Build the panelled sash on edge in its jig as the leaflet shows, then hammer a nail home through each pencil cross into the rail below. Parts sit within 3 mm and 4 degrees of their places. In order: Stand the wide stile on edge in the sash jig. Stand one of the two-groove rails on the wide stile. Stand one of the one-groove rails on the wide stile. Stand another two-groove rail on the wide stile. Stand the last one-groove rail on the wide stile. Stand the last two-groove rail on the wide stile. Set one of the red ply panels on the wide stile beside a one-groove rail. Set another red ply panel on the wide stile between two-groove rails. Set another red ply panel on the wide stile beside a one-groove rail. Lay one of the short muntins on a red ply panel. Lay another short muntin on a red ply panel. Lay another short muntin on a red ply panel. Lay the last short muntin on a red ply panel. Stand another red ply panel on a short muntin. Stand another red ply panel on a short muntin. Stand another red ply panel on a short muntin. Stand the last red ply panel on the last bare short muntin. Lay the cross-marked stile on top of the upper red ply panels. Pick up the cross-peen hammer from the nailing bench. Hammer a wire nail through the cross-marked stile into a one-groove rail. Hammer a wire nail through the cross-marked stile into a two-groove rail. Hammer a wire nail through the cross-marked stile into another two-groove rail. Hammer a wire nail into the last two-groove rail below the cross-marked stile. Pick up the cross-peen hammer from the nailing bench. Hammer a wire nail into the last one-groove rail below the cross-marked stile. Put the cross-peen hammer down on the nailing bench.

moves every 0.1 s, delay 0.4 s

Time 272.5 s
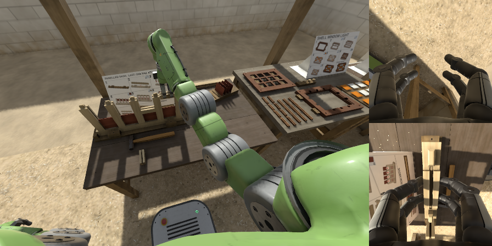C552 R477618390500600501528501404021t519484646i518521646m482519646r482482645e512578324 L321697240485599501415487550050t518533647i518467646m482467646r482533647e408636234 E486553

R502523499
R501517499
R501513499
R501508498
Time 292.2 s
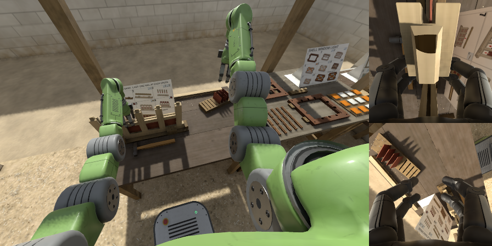C553 R554603406501600500476500403043t519471647i518529647m482529647r482471647e550564332 L417659374501600499476501597042t518529646i518471647m482471647r482529647e434604299 E486553

R499476498e500477502 L499476498e499474502
R499477497e500478501 L499478498e499475502
R500476497e500478501 L500477497e499475502
R500475497e500477502 L500475498e500475502
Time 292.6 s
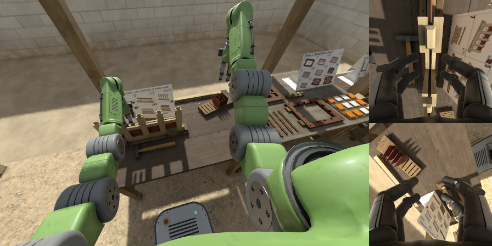C553 R554602407501600500476500403043t519471647i518529647m482529647r482471647e550561332 L417657375501600499476501597042t518529646i518470647m482471647r482529647e434602300 E486553

R500478497e500479502 L500477498e500476503
R499481497e500482502 L500482498e499478503
R499487498e500487502 L500488498e500481502
Re500493502 L500494498
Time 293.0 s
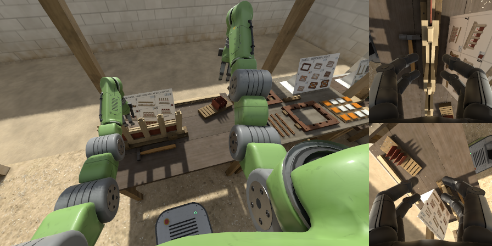C553 R554601406501600500476501403043t519471647i518529647m482529647r482471647e550561332 L417657374501600499476501597042t518529646i518470647m482471647r482529647e434603299 E486553

hold
hold
hold
hold
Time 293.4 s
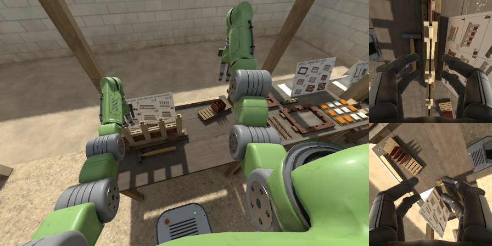C553 R554603407501600500476500403043t519471647i518529647m482529647r482471647e550563332 L417658375501600499476501597042t518529646i518470647m482471647r482529647e434603299 E486553

R514505497501508500500t500498500i500502500m500502500r500498500 L489493494500497500500
R530513498501517501500 L475489490500495500500
R545520497500524501500i500501500 L458491485500491500500
R552522496500528500500e527515501 L448497480500489500500
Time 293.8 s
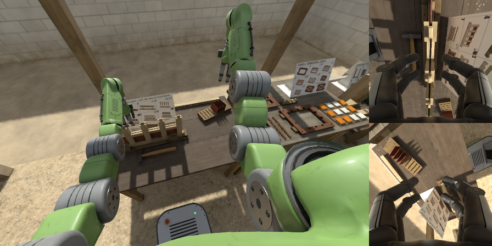C553 R554603407501600500476500403043t519471647i518529647m482529647r482471647e550563332 L417658374501600499476501597042t518529646i518470647m482471647r482529647e434604299 E486553

R556525492500531500500 L441501476500488500500
R555525488500532500500 L440501473500488500500
R553524483501532500500 L441501470500487500500
R552523479501532500500 L442501467500487500500
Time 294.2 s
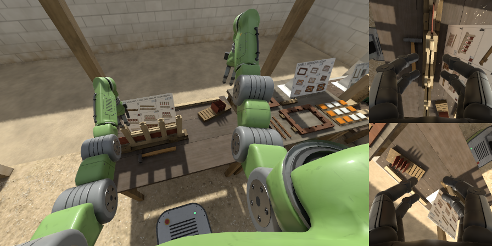C553 R567609407501600500453500412046t519469647i518531647m482531647r482469647e558570333 L405656371501600499467501594042t518529646i518470647m482471647r482529647e427603297 E486553

R550523473500532500500 L444501464500487501500
R548522469500532500500 L446501462499487501500
R546522464500532500500 L448502460499487500500
R545521460500532500500e520524477 L449502459500488500500
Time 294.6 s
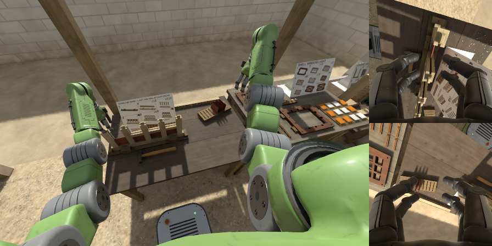C553 R590620402500600500419500442046t519469647i518531647m482531647r482469647e570580329 L381657360501600500451501587042t518529646i518470647m482471647r482529647e415604291 E486553

R542520455500532500500 L452502458500488501500
R539518452500531500500 L457501458500488501500
R536518448499531500500 L466501464500490500500
R533516446499530500500 L476500474500493500500
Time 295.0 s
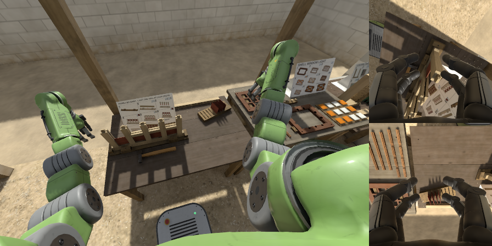C553 R610630390500600500401500484046t519469647i518531647m482531647r482469647e579591321 L359658345502600499435502576042t518529646i518470647m482471647r482529647e405604284 E486553

R531516444499530500500 L488499486
R529515443499529501500 L496499495
R526514442499529501500
R523513441500528501500
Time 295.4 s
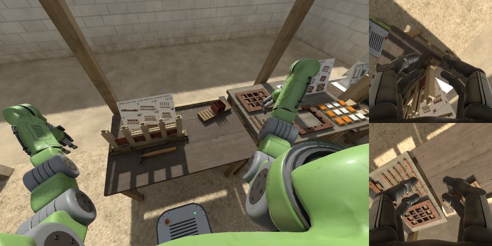C553 R626638371500600501404500529046t519469647i518531647m482531647r482469647e585603308 L343659330502600500425501566042t518529646i518470647m482471647r482529647e398605278 E486553

R520512439499528500500
R518511437499527500500
R515509438499526501500
R513508441499525501500
